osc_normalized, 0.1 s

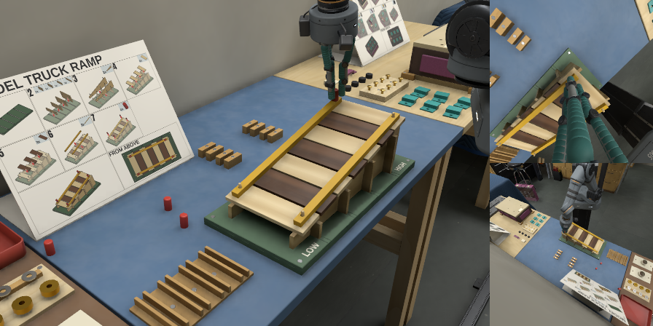R 435 -113 151, -8 -18 -98, -35 -91 20, 14. Base. Camera 282 962 572, 28 -82 -50, -94 -33 0

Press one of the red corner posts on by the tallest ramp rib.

[-0.003, 0.000, -0.003, 0.000, 0.000, 0.000, 0.49, 0.000, 0.000, 0.000]
